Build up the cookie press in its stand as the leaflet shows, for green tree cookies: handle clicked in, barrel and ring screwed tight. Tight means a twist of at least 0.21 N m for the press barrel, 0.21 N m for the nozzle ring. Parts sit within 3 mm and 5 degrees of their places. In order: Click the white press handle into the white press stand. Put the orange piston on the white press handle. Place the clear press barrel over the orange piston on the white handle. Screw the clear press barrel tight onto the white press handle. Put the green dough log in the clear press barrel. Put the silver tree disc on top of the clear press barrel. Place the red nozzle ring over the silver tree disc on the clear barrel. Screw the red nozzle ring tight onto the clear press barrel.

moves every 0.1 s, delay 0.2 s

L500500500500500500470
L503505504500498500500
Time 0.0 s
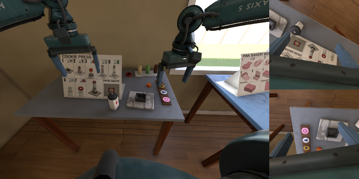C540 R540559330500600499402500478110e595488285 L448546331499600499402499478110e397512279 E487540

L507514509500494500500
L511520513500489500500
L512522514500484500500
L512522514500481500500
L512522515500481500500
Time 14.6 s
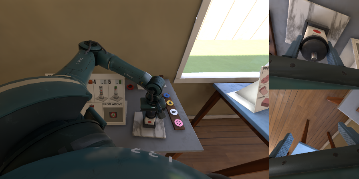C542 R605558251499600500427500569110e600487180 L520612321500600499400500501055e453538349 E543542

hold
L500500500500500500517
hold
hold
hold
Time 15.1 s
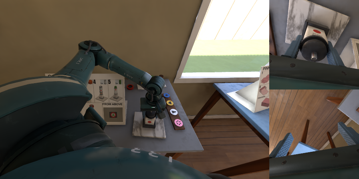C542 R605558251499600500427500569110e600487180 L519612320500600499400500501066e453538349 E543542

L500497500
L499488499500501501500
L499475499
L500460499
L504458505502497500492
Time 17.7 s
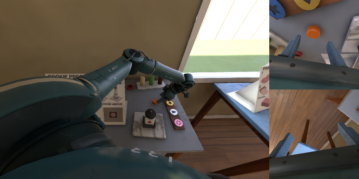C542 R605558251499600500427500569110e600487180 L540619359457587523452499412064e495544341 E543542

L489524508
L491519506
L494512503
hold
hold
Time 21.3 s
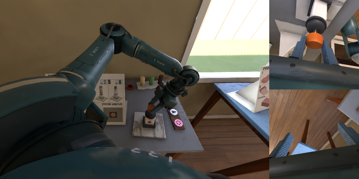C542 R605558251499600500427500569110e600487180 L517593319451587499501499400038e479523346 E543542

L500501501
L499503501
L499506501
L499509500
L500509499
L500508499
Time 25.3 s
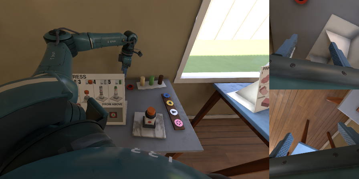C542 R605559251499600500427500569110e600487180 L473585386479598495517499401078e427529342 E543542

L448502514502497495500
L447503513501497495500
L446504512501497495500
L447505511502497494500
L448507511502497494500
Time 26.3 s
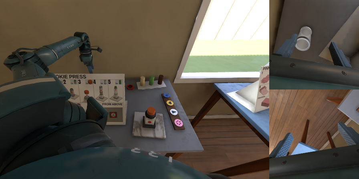C542 R605558251499600500427500569110e600487180 L416591399500600499527499404078e404541326 E543542

L483515504
L494508502
hold
hold
hold
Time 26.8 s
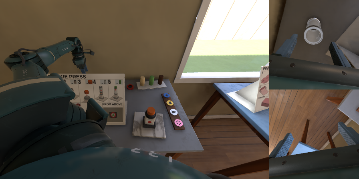C542 R605558251499600500427500569110e600487180 L407597401501600499528499404078e405541326 E543542

R501500500
R503499499501501500500
R505497497502503500500
R509494495504504501500
R512493493505505501500
R515492491506506501500e499506479
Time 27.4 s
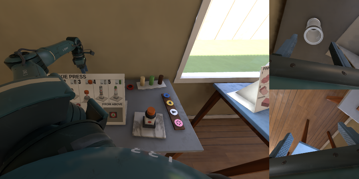C542 R607558251499600502429498570110e600489177 L407597401501600499528499404078e405541326 E543542

R517492489507507501500e498507476
R518491488509508502500e498512473
R520491486510509503500e499517470
R521492485511509503500e500521469
R520494485512509504500e500525468
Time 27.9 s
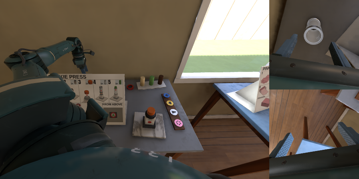C542 R615553245497599516439486578110e599495163 L407597401501600499528499404078e405541326 E543542

R519497485513509505500e500529470
R518499487514509506500e500535470
R516501490515508507500e502539475
R514504493515507508500e503543479
R511507499516505509500e505547485
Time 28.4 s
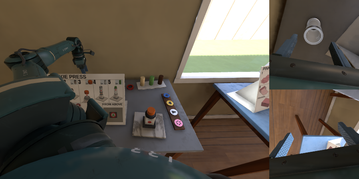C542 R625551238493591541455461580110e600512147 L407597401501600499528499404078e405540326 E543542

R507509506516503510500e506549491
R503510513516501510500e509552499
R499510520516499510500e511554506
R494509528516497511500e512550516
R489509537515494512500e513549524
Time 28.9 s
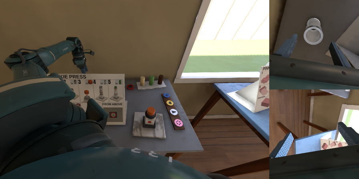C542 R629556241481572566469431566110e603539144 L407597401501600499528499404078e405541326 E543542

R483508544513493514500e515545534
R477509549510492518500e514540540
R470511552505492522500e513534546
R464514554500491526500e512528552
R459518553494490529500e509523554
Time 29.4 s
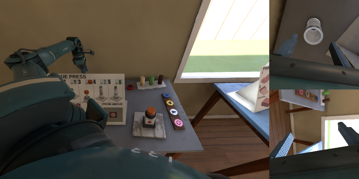C542 R618561266452544576489411544110e611563164 L407596401500600499528499404078e405541326 E543542

R455519550489489529500e507515555
R452520546485489527500e504509553
R451520541482490523500e501506549
R451519537480490520500e499502549
R452517533479490516500e498497548
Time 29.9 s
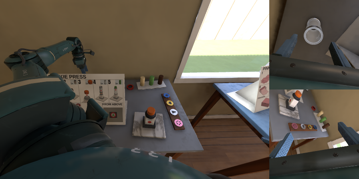C542 R597569290423527558520423561110e614571193 L407597401500600499528499404078e405541326 E543542

R453516528479490513500e496493545
R455515524480491509500e494492542
R458514521480492506500e493489540
R463514517481493504500e492489536
R468513514483494502500e491489532
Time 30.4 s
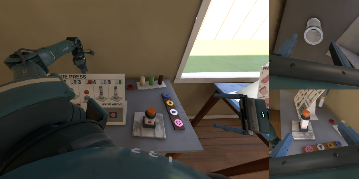C542 R572577306408523533521458588110e612567217 L407597401500600499528499404078e405541326 E543542

R471512511484495500500e491488529
R475511509486496499500e491489526
R480510508488497498500e492488521
R484508506490497497500e492490518
R488506504492498497500e494491514
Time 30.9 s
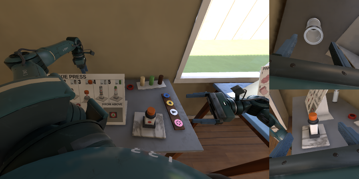C542 R556584313405528515512487598110e607561232 L407597401500600499528499404078e405541326 E543542

R490506503493499498500e495494511
R493504503495499499500e495496509
R496502502
hold
hold
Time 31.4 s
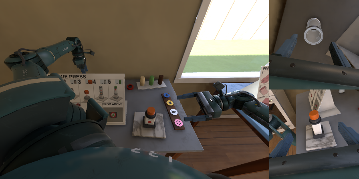C542 R550586316406533508509500600110e604558238 L407597401501600499528499404078e405540326 E543542

hold
L501510501
L502521502
L501529502500500499500
L501530502
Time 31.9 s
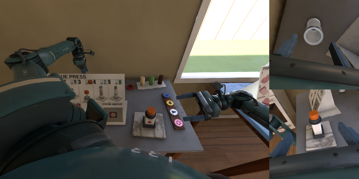C542 R550587316406533508509500600110e604558238 L408600402501600499528499404078e405540327 E543542

L500525501
L501517501
L501509500
L500503500
hold
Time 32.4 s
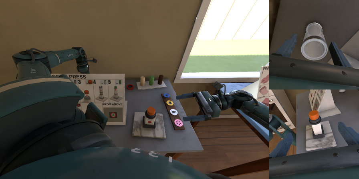C542 R550587316406533508509500600110e604558238 L408612402501600499528499404078e408541329 E543542

L500499500500500500466
hold
L500500500
hold
hold
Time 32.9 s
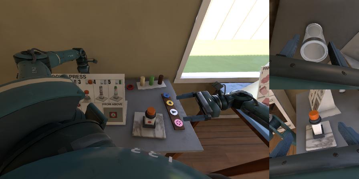C542 R550587316406533508509500600110e604558238 L408612402501600499528499404060e408541329 E543542

hold
hold
hold
R494509501500500499460 L502488499500500500504
R487518501500500499460 L507476498
R483522501500500500460 L521470494
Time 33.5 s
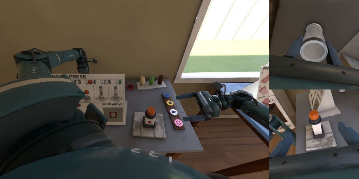C542 R549588316406534509509500600108e604559238 L409611402501600499528499404051e407541329 E543542

R482524502500501500466 L536470490
R480527501 L546474487500499500500
R479528501 L551480485500497500500
R478528502 L553485485500492500500
R477527502 L554489485499487500500
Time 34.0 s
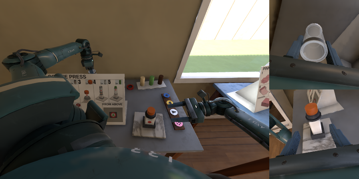C542 R539602317406534509509500600065e599566240 L428596396501600500530500405051e404541325 E543542

R475523502 L555490485499483499500
R473519502 L554490485499481499500
R470515502 L552489485500480500500
R469511503e488505508 L552489486500480500500e517490515
R476505502 L551489486500480499500e520486515
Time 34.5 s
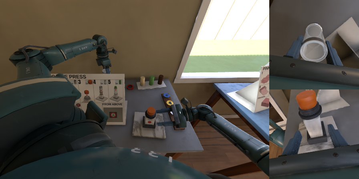C542 R525613318406534509509500600065e592574244 L456591388501600500557500418051e409538331 E543542

R484501501500500500468 L550488486500480499500e521486515
R492500500 L549487485500481500500
L548483485500481500500
L545479483500480500500
L543477478499480500500
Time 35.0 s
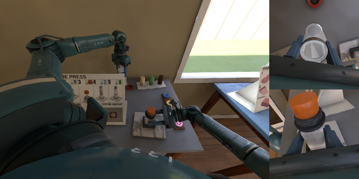C542 R517615319406534509509500600042e589574246 L484584380501600501583500444051e422531339 E543542

L538478471500481499500
L534480465500481499500
L529483459500480500500e513487503
R500500500500500500504 L524487456500480500500e513486502
L521488453499480500500
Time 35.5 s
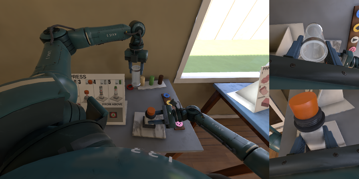C542 R517615319406534509509500600040e589574246 L504573363501600501598499478051e432524343 E543542

R500501500 L519489450499480500500
L517491449499480500500
R501502500 L517492448500481500500
L517494448500483500500e520483501
L517498449499486500500e524482500
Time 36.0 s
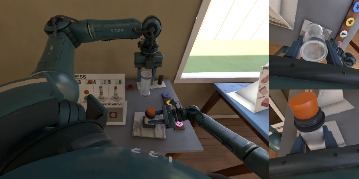C542 R517615319406534509509500600040e589574246 L514567336500600502599499514051e440518344 E543542

L513506463499492499500e520489500
L508513479499497499500
L503510492499499500500
L501504498
L501500500
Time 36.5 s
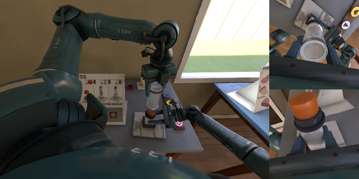C542 R517615319406534509509500600040e589574246 L520570319500600501596499527051e449513344 E543542

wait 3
L499501501
L499504501
L499509501
L499513500
L499515500
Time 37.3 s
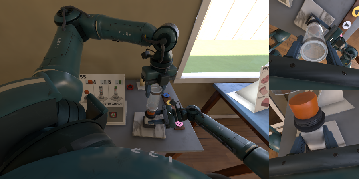C542 R517615319406534509509500600040e589574246 L520572319500600501596499527051e449514344 E543542

L500515500
L500515500
L500513500
L500510500
L500508500
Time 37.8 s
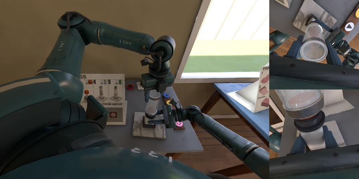C542 R517615319406534509509500600040e589574246 L519580319500600501596499527051e449517346 E543542

hold
hold
L499503501500519500500
L499503501500539500500e499504501
L499503501500548500500
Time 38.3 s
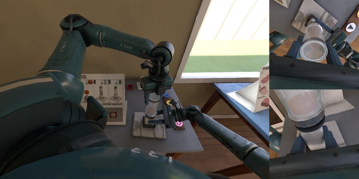C542 R517615319406534509509500600040e589574246 L519582319500600501597499524051e449518346 E543542

L499503501500551500500
L498503501500553500500e497505501
L498503501500553500500
R501502500 L498503501500553500500
L497503502500554500500e499504500
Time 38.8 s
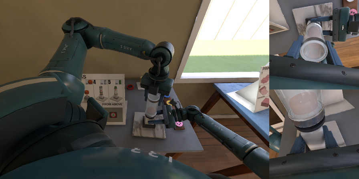C542 R517615319406534509509500600040e588574247 L519582319501600500579499438051e449520347 E543542

L497503502500553500500
L497503502500553500500
L497503502500552500500
L497503502500553500500e498503500
L497503503500553500500
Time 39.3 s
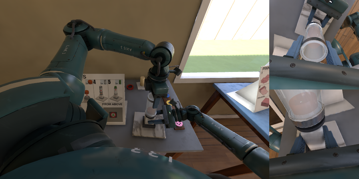C542 R516615319406534509509500600040e588574247 L519582320501600499483499401051e449523347 E543542

L497503503500553500500
L497503503500553500500
L498503504500553500500e499503500
L498503504500553500500
L498503504501552500500
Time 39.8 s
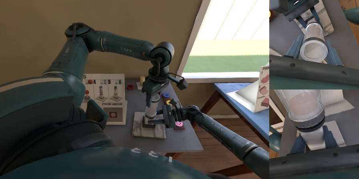C542 R517615319406534509509500600040e588574247 L519582320500600499413499451051e449524348 E543542

L498502504501553500500
L498502504500552500500e498503500
L499502504501552500500e499502500
L499502504501553500500e499502500
L499502504500553500500
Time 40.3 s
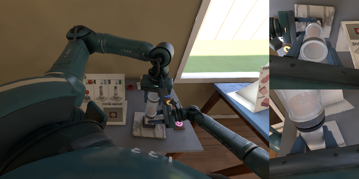C542 R517615319406534509509500600040e588574247 L520582320499600499410500544051e449526348 E543542

L500502504500550500500
L500502504501539500500
L500503503500526500514
L500503503500514500512
hold
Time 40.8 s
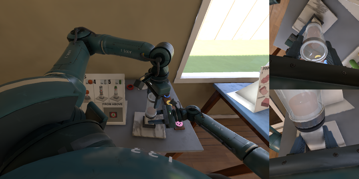C542 R517615319406534509509500600040e589574247 L520582320499600500473500596051e449528348 E543542

hold
L500500500500497500500
L500500501500481500500
L500500500500462500500e500495499
L500500500500451500500
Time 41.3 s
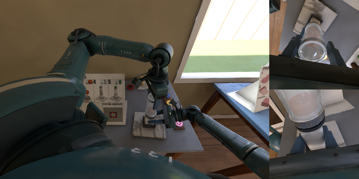C542 R517615319406534509509500600040e589574246 L520583320499600500476500597063e449528348 E543542

L500500500500449500500
L500500500500447500500e501496499
L500500500500447500500
L500499500500447500500
L500500501500447500500e500496499
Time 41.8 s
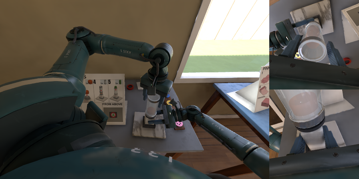C542 R517615319406534509509500600040e589574246 L519583321499600499408499539063e449526348 E543542

L500500501500446500500
L501500500500447500500
L500500500500447500500e501496499
L500500500500448500500
L500501500500448500500
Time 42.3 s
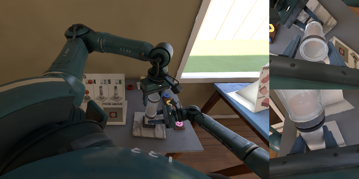C542 R517615319406534509509500600040e589574246 L519583321500600499417499445063e449524347 E543542

L500501500500447500500e501496499
L501500500500447500500
L501500500500447500500
L501501500500447500500e501495499
L500500500500447500500
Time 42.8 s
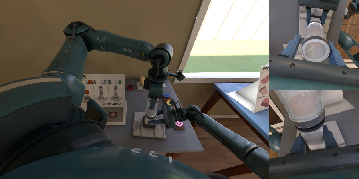C542 R517615319406534509509500600040e589574246 L518583320501600499500499400063e449523347 E543542

L500499500500447500500
L499500501500449500500
L500501501500460500500e499495499
L500501501500473500500
L501500500500487500500
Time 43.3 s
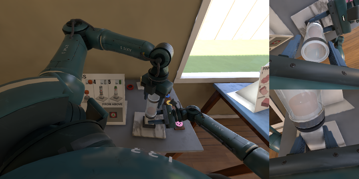C542 R517615319406534509509500600040e589574246 L518583319501600500582499443063e449520347 E543542

hold
hold
L500500500500500500482
hold
hold
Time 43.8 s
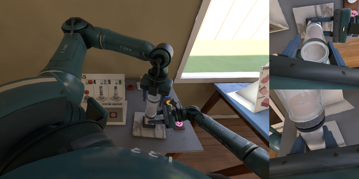C542 R517615319406534509509500600040e589574246 L519583319501600500590499457063e449520346 E543542

L499500501
L498500501500503500500
L499500501500520500500
L499500501500538500493
L498500501500549500504
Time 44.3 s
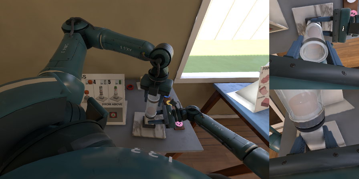C542 R517615319406534509509500600040e588574246 L519583319501600500588499453051e449520347 E543542

L498500501500553500500e499502500
L498500502501554500500
L498500502501554500500
L498500502500553500500
L498500503500554500500e498503500
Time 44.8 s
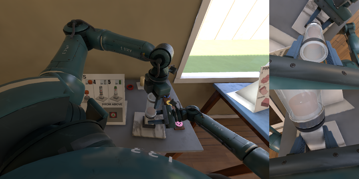C542 R517615319406534509509500600040e588574246 L519583320501600499507499400051e449523347 E543542

L498500503501553500500
L498500503501553500500
L498500504501554500500
L498500504500554500500e498502500
L498500504501554500500e498501500
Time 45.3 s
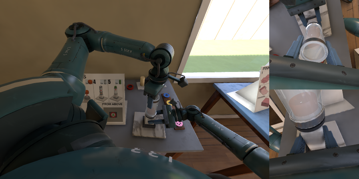C542 R517614319406533509509500600040e588574247 L519583320500600498420499440051e450525348 E543542

L498501504501554499500e496503500
L498501504501554499500e496503500
L498500504501554500500
L499501504501553500500
L499501503500554500500
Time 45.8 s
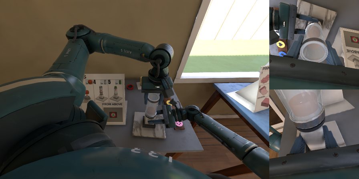C542 R517615319406533509509500600040e588574247 L519584321499600499403499524051e449526348 E543542

L499501503500554500500e499502500
L500501503500551500500
L500501503500541500500
L500500503500527500500
L500500502500514500500
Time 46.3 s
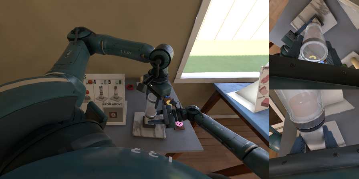C542 R517615319406533509509500600040e588574247 L520584320499600500464499593051e450528348 E543542

L500500502500505500500
hold
hold
L500500500
hold
hold
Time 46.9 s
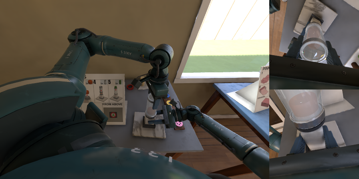C542 R517615319406533509509500600040e588574246 L520584320499600501481499598051e450528348 E543542

hold
L500500501500500500514
L500500501500500500512
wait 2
L500500500500493500500
L500500501500474500500
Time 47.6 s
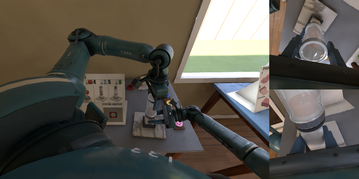C542 R517615319406533509509500600040e589574246 L520584320499600501481499598063e450528348 E543542

L500500502500457500500
L500500502500449500500e500496499
L500500501500446500500
L501500500500445500500
L500500499500445500500
